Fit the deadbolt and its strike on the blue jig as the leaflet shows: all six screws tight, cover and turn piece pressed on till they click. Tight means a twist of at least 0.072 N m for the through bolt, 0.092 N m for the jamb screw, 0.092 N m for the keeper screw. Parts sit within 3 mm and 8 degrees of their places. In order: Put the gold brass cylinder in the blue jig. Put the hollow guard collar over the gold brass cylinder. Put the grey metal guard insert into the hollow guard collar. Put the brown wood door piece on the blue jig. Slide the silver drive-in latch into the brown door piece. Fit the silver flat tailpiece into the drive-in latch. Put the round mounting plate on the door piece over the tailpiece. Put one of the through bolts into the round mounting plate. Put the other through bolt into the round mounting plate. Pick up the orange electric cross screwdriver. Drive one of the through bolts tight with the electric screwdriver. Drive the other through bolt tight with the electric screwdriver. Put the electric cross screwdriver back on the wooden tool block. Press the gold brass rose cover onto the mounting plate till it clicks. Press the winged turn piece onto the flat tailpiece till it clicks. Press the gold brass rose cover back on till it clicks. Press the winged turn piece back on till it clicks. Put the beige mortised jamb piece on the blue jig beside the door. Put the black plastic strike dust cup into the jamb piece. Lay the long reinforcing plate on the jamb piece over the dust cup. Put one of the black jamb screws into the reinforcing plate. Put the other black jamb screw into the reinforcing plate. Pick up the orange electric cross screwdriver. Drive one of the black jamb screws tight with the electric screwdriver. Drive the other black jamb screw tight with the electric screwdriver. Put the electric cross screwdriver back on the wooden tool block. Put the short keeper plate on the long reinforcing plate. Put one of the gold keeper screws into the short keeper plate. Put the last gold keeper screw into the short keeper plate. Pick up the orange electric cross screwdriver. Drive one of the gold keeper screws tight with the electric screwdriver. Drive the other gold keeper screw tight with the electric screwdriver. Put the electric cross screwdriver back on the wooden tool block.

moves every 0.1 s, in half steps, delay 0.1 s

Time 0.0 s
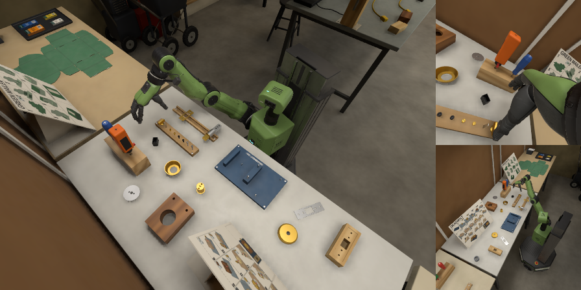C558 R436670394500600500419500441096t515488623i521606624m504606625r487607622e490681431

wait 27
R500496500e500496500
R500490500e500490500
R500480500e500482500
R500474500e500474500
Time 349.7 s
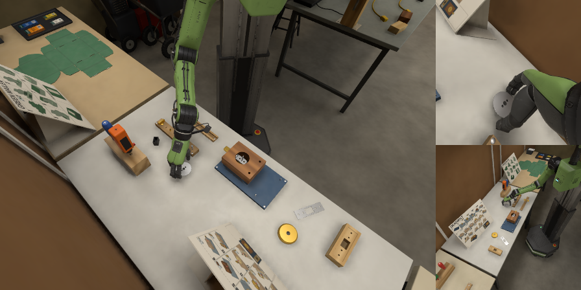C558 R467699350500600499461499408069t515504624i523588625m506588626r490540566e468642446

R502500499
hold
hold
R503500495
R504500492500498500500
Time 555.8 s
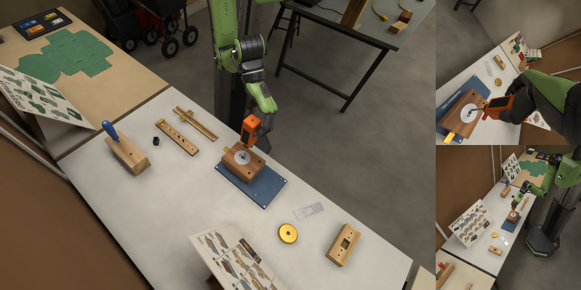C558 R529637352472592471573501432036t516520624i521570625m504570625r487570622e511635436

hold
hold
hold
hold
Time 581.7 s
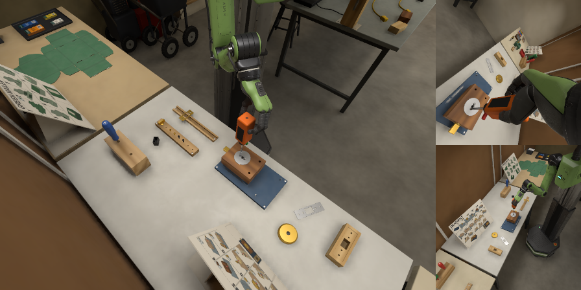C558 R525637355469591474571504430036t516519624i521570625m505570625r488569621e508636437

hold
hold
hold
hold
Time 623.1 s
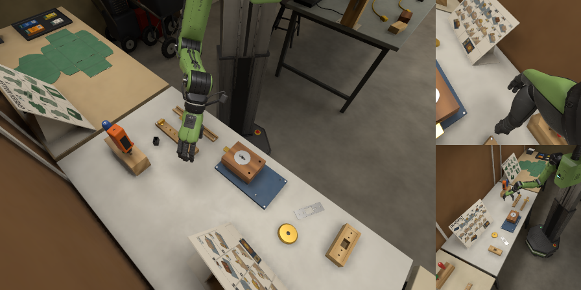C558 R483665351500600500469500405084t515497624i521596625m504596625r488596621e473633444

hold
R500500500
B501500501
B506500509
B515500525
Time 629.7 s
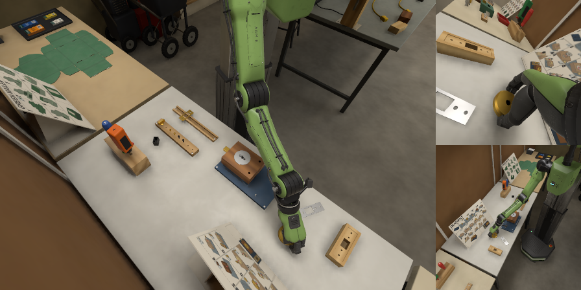C558 R562700287500600500525500403068t515507625i524590626m506590625r490540565e527625373

hold
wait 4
Rt500506500i500494500m500495500
hold
Rt500506500i500494500m500495500
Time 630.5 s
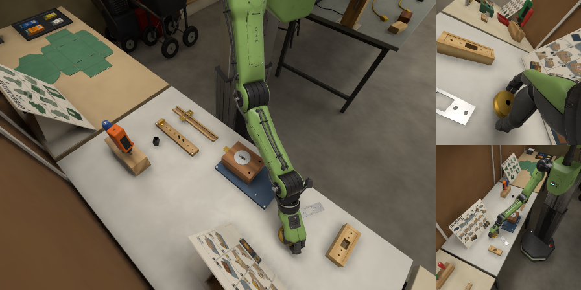C558 R562700287500600500525500403068t515505624i524588625m506589625r490540566e527625373

Rt500506500i500494500m500495500
Rt500501500i500499500m500495500
Rt500504500i500499500m500499499
Rt500511500i500496500m500497499r500500498
Rt501518499i499492500m500494499r500500497
Rt501519499i499491500m500492499
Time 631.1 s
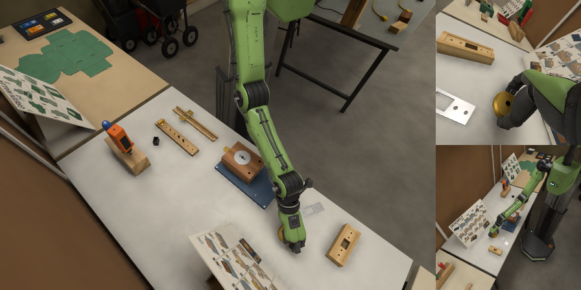C558 R562700287500600500525500403061t515509624i524585625m506586625r490540564e527625373

Ri499490500m500490499r500500497
Rt501518498r500500497
Ri499490499
Rr500500497
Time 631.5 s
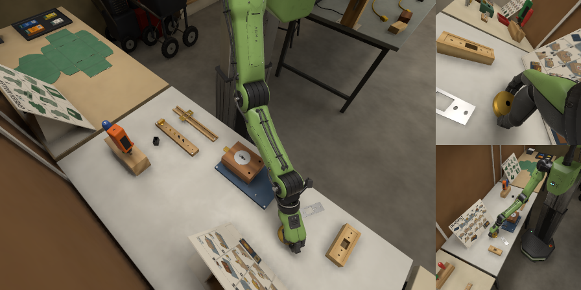C558 R562700287500600500525500403060t515509624i524584625m506585625r490540560e527625373

hold
hold
Rm500491499r500501498
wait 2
R500496500r500501499
R500492500
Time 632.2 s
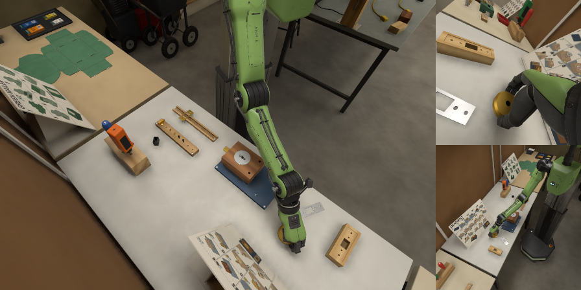C558 R562700287500600500526500403060t515509624i524584625m506585625r490541557e527625373

R500488500
R501486502r500501499
R500484500
R500484500
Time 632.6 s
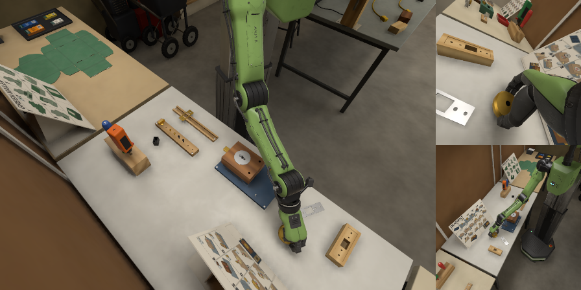C558 R562697287500600500525500403060t515509624i524584625m506585625r490543556e526626374

hold
hold
hold
R500498500
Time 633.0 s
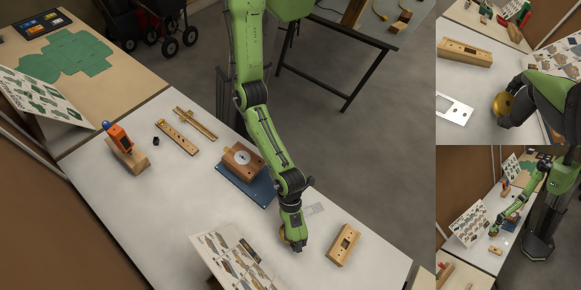C558 R562696287500600500525500403060t515509624i524584625m506585625r490543556e526626374

hold
hold
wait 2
R499494504
R498488507500502500500
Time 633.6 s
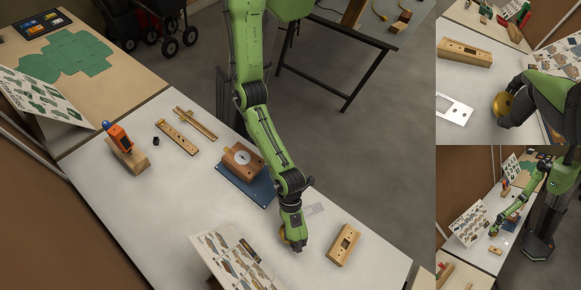C558 R562696287500600500525500403060t515509624i524584625m506585625r490543556e526626374

R495476512
R493464517500502500500
R491458524500502500500
R488458529500502500500
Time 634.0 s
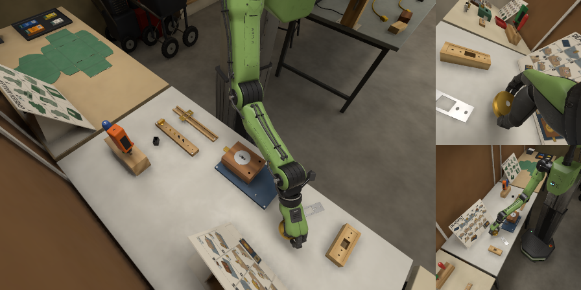C558 R560690290500600500524500403060t515509624i524584625m506585625r490543556e523628378

R484458535500504500500
R481460540
R477462547500504500500
R472462551500506500500
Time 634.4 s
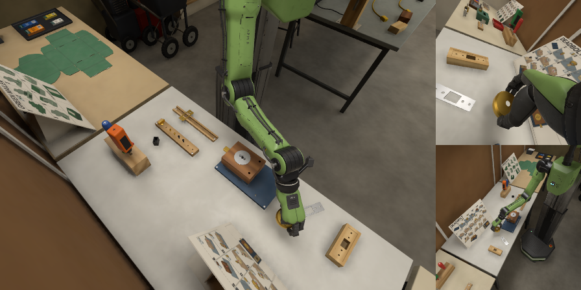C558 R557681297500600500522500402060t515509624i524584625m506585625r490543556e518632385

R467466555
R468472556503506501500
R466476557503506501500
R466478557500506500500
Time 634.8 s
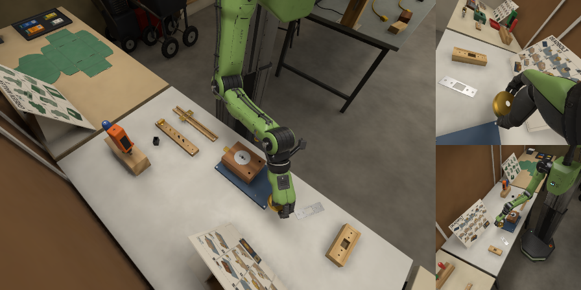C558 R549674310500600500517500402060t515509624i524584625m506585625r490543556e507635397

R464478560500506500500
R464478560500506500500
R466480557500504500500
R466484557501504502500
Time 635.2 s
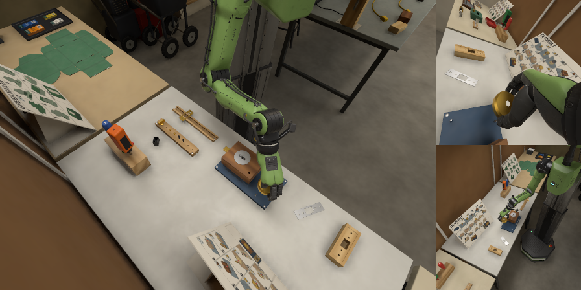C558 R541670322500600499513499401060t515509624i524584625m506585625r490543556e496634407

R466486559
R467488563502502499500
R468492565
R467498563
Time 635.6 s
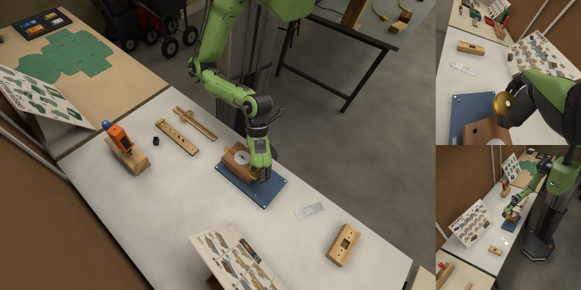C558 R534667335500600500512500401060t515509624i524584625m506585625r490543556e485631416

R468510558500496500500
R469520556500494500500
R473526548502492499500
R479526540502492499500
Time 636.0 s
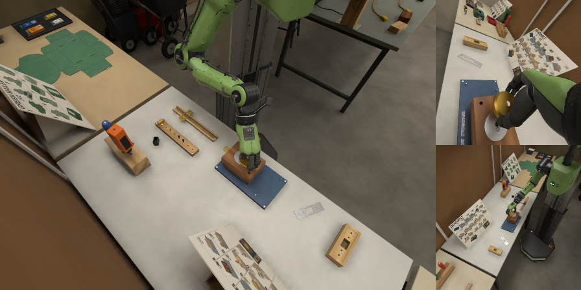C558 R527670346500600500515500401060t515509624i524584625m506585625r490543556e474625426

R486524530502494499500
R490520520500494500500
R495518510
R497516503
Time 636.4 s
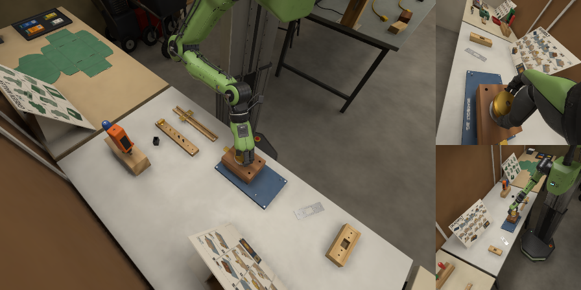C558 R525675351500600500519500402060t515509624i524584625m506585625r490543556e470622430

R500516500500498500500
R500514500
hold
R501502502
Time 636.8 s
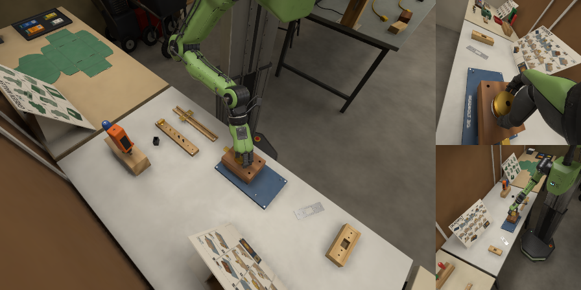C558 R525678351500600500520500402060t515509624i524584625m506585625r490543556e471622431

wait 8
R501500502
R501502504500498500500
hold
R500502500
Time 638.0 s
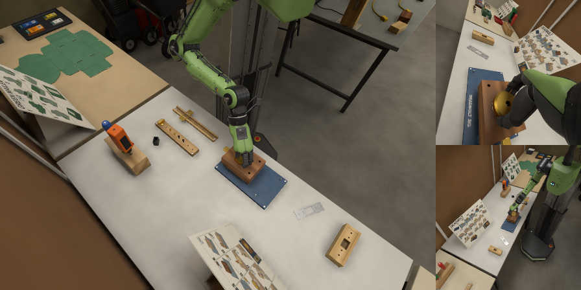C558 R525678351500600500521500402060t515509624i524584625m506585625r490543556e471622431

hold
hold
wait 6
R503500501
hold
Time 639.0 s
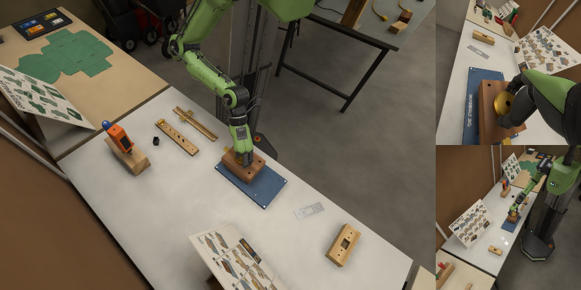C558 R525678351500600500521500402060t515509624i524584625m506585625r490543556e471622431

hold
R501500502
R501502502
hold
R500504500500498500500
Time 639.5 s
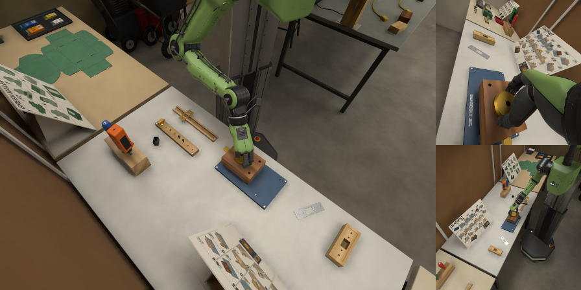C558 R525679352501600500521500402060t515509624i524584625m506585625r490543556e472622432

R500504500
R500504500
R500504500
Rt502519498i498490500m501492499
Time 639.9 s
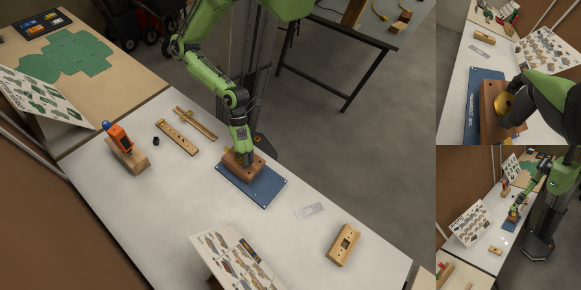C558 R525679351500600500522500402060t515509624i524584625m506585625r490543556e472623432

R498504501
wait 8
R500504500t501514499i499492499m500493499
Rt500505500i499497500m500498500
Rt500499500i500501500m500501500
Rt500498500i500502500m500502500
Rt500497500i500503500m500503500
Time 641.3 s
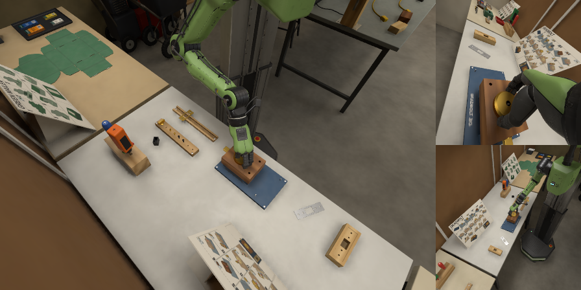C558 R525680351501600500522500402062t515509624i524585625m506586625r490543556e472623432

Rt500497500i500504500m500503500
Ri500502500m500504500
hold
hold
Rm501502500
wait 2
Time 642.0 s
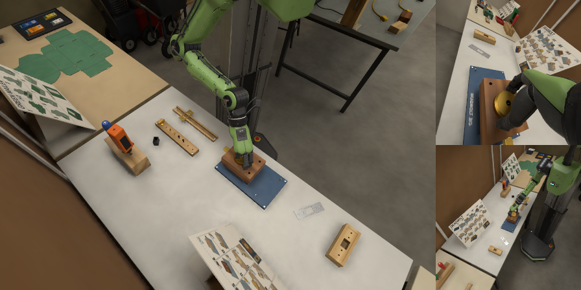C558 R525680351500600500522500402070t515505624i524589625m507591625r490543556e472623432

R500490500
R500482500500502500500m500500501
R500480500t500499500m499498500r500499503
R500484500501502502500r500497506
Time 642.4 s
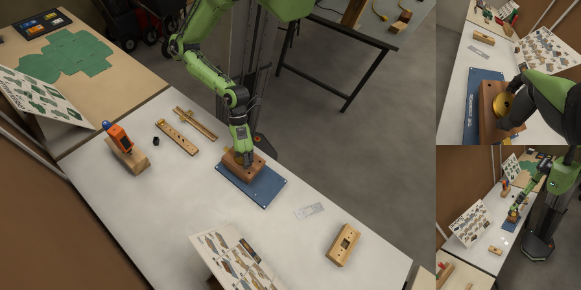C558 R525677351500600500521500402070t515505624i524589625m507591626r490543556e471622431

R500486500r500497507
R500486500500502500500m500499500r500499506
Rr500500504
R501496502
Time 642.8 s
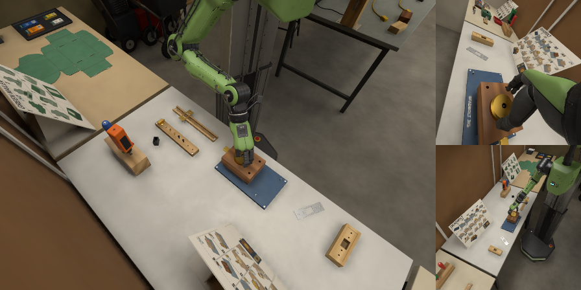C558 R525674351500600500520500402070t515504624i524589625m506590625r490540564e470622430

Rr500500502
Rr500500501
Rt500504500i500496500m500496500
Rt500512500i500488500m500488500
Rt500512500i500488500m500488500
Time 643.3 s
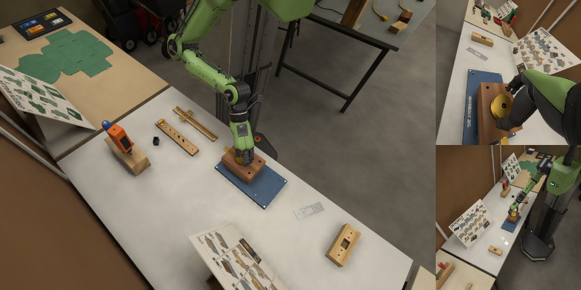C558 R525674352500600500520500402065t515506624i524586625m506587625r490540566e470622430

Rt500511500i500488500m500488500
Rt500510500i500490500m500489500
Rt500509500i500495500m500495500
Rt500503500i500496500m500495500
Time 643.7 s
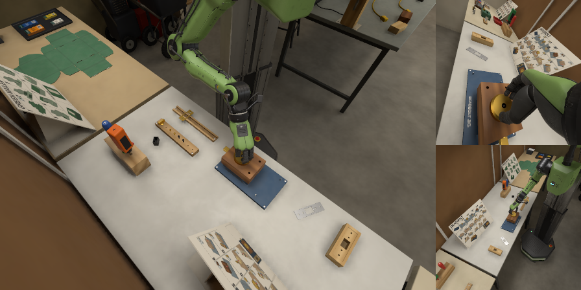C558 R525674352500600500520500402033t515522625i524570626m506570625r490540566e470622430

Rt500503500m500498500
Rt500505499i500495499m500496499
Rt500502500i500499500m500499500
hold
Rm500501500
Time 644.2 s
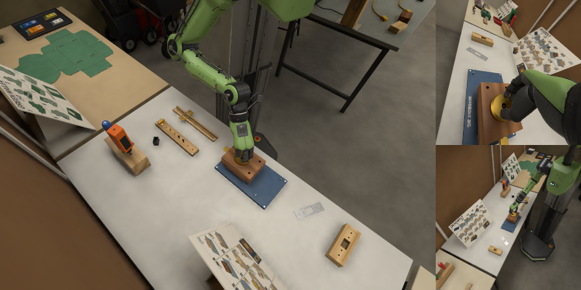C558 R525674352500600500520500402028t515525625i524568626m506568625r490540566e470622430

hold
hold
hold
R501500497
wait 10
R500502500
R500504500
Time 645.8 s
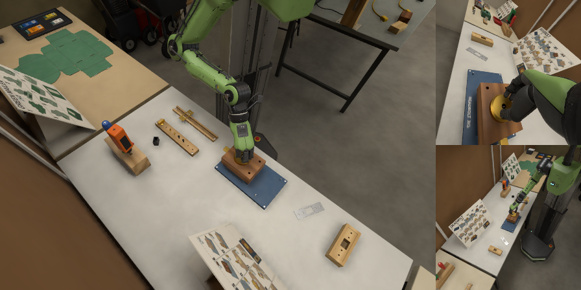C558 R525674351500600500520500402028t515525625i524568626m506568625r490540566e470622430

R500506500
hold
R503504501500498500500
R503504501
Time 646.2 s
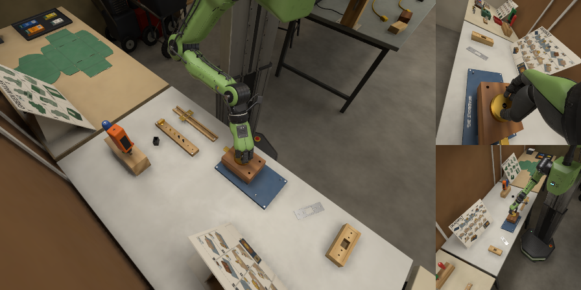C558 R525675351500600500520500402028t515525625i524568626m506568625r490540566e470622430

R500506500
hold
R500504500
R500508500
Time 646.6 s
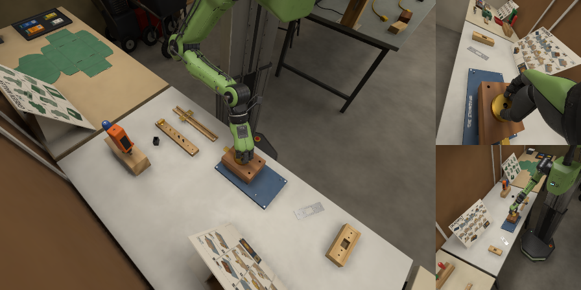C558 R525676351500600500521500402028t515525624i524568626m506568625r490540566e471622431

hold
R497510499
R497512497
hold
Rt502499500
R497512497i501501500
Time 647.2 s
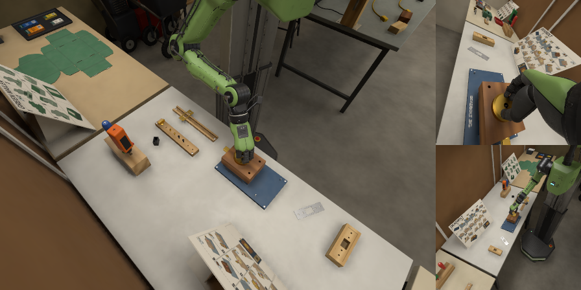C558 R525676352501600500521500402028t514525624i523568625m506568625r490540566e471622431

hold
Rt503499501
hold
Rt502504500i500498500m500498500r500500499
Rt502507499i499496499m500496499r500500497
R497512497t502509498i499495499m500496499
Rt502507499i500496499m500498499r500500497
R496514493t502504500i501500500m500501500r500500497
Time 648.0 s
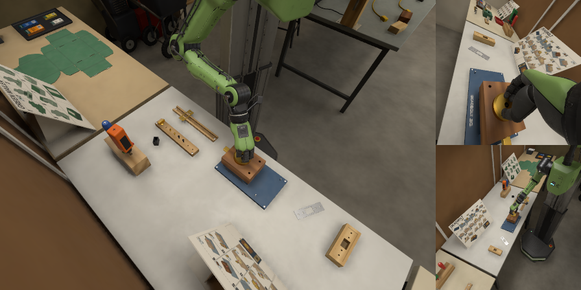C558 R525676352500600500521500402021t513528623i523565624m506564624r490540563e472622431

R496516493t503501500i500501500
R496516493500500500500i500502501m500502501r500501498
Rt503499501m500502501r500501500
R493516492i500502501r500500501
Rt503499501r500500502
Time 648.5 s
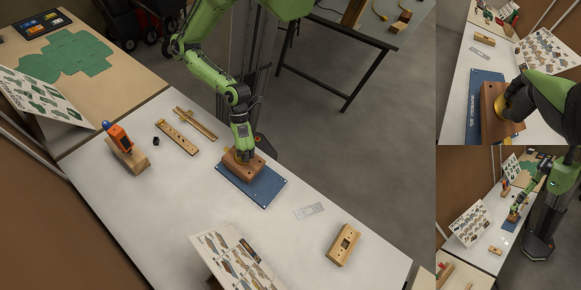C558 R526676352501600500522500402022t512528623i523564625m506566625r490541561e472623432

Ri500503501r500500502
Rr500500502
Rt503498501
Rr500499502
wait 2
R493510492
R493502492i501504501
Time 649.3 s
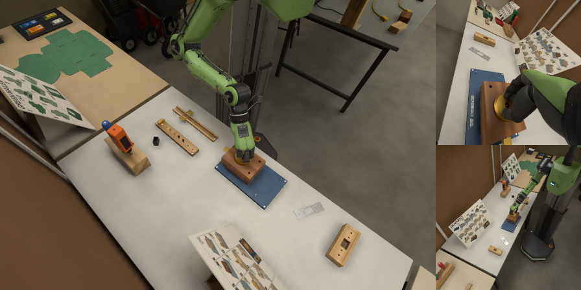C558 R526676352500600500522500402022t512528623i523564625m506566625r490540565e472623432

R493494492500504500500
R494488494
R497488497500502500500t501499500m500501500r500500502
hold
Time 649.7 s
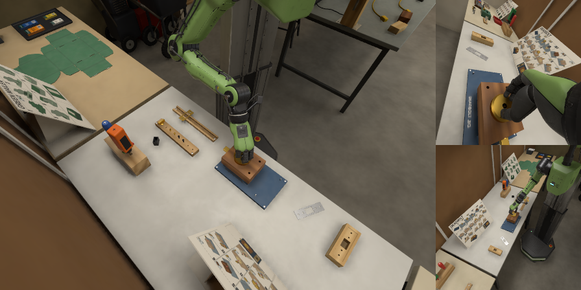C558 R525675351500600500520500402026t515526624i524568626m506567625r490540565e470622431

Rr500500501
hold
hold
R500500500
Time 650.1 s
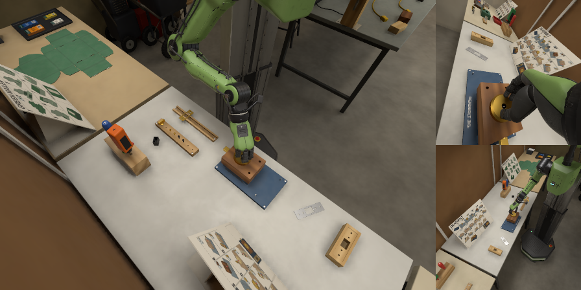C558 R525675351500600500519500402027t515526624i524568626m506568625r490540566e470622430

Rt500493500i500507499m500507500
Rt500485500i500515499m500515500
Rt500478500i500522500m500522500
Rt500482500i500517500m500517500
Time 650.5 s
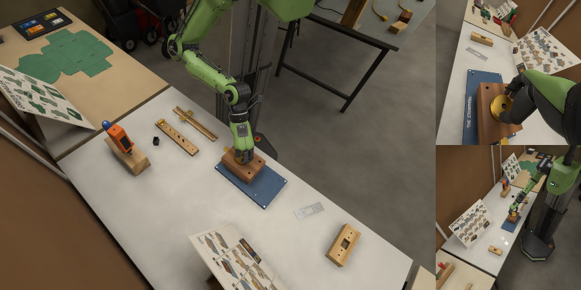C558 R525674351500600500520500402056t515512624i524583625m506583625r490540566e470622430

hold
hold
Rm500501500
R500508500500498500500
R500516500
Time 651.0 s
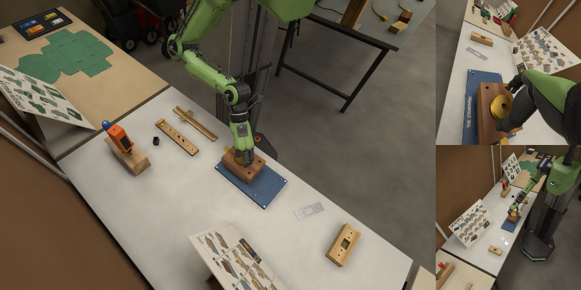C558 R525675351500600500519500402076t515501624i524592625m506592625r490540566e470622430

R501518502500498500500
R500516500500498500500
R500516500500498500500
R502514499
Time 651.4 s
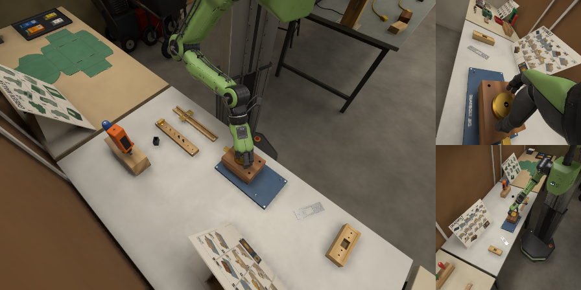C558 R525678351500600500521500402076t515501624i524592625m506592625r490540566e471622431

hold
R500502500
hold
hold
Rt500506500i500494500m500495500
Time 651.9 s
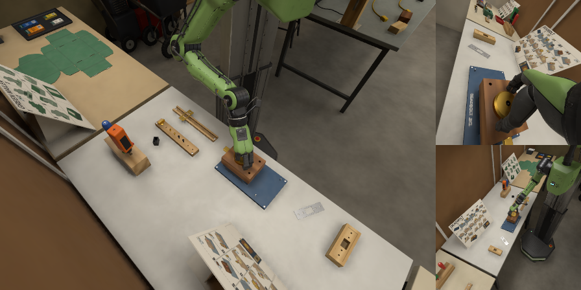C558 R525680351500600500522500402076t515501624i524592625m506592625r490540566e472623432

hold
Rt500506500i500494500m500495500
Rt500505500i500494500m500495500
Rt500505500i500494500m500495500
Rt500501500i500499500m500499500
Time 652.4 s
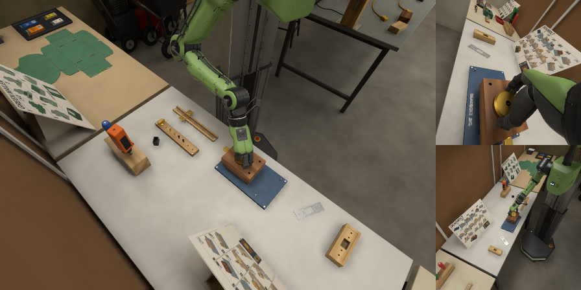C558 R525680351500600500522500402063t515507624i524585625m506586625r490540566e472623431

Rt500505500i499497500m500499500r500500499
Rt500508500i499496500m500497499r500500497
hold
Rt500508500i500495500m500496500r500500497
Rr500500497
Rr500500497
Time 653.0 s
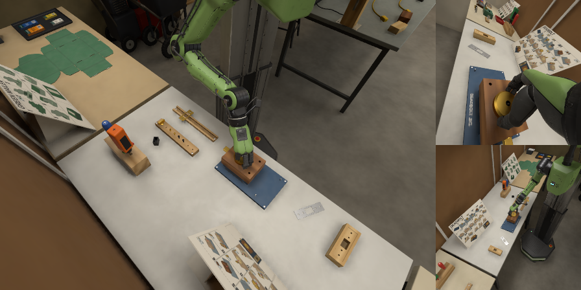C558 R525680351500600500522500402061t515509624i524584625m506585625r490540562e472623432

Ri499495500r500500497
hold
hold
Rt501508500r500501499
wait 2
Rr500501499
R500498500
R500496500
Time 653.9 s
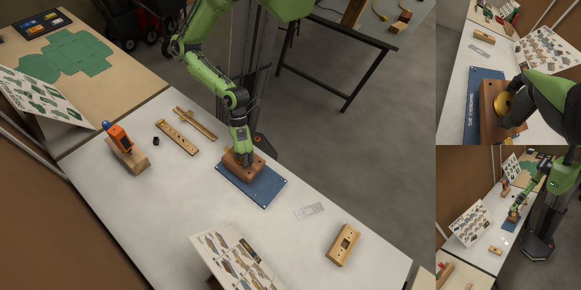C558 R525680351500600500522500402061t515509624i524585625m506585626r490542558e472623431

R500496500
R500494500
hold
R501494502
hold
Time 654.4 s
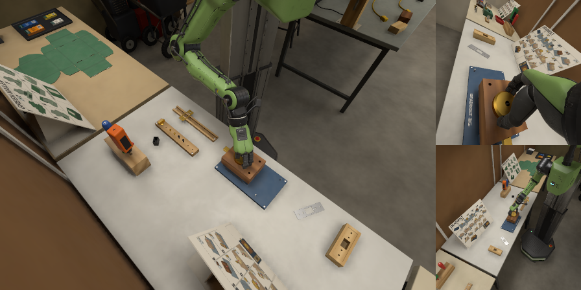C558 R525679351500600500522500402061t515509624i524585625m506585626r490542558e472622431

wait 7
Rt500504500i500497500m500498500
Rt500501500i500499500m500499500
Rt500499500i500501500m500501500
Rt500497500i500503500m500503500
Rt500496500i500504500m500504500
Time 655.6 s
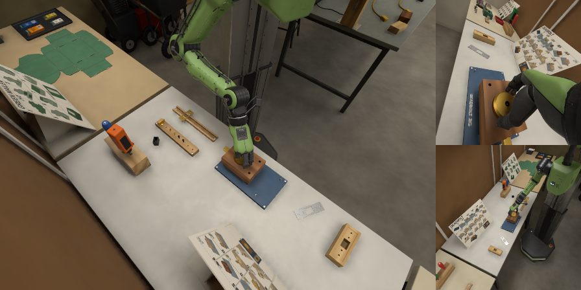C558 R525679351500600500521500402066t515506625i524587625m506588626r490542558e472622431

R500500500t500496500i500504500m500504500
Rr500499503
Rr500499505
Rr500499506
Rm500500499r500499505
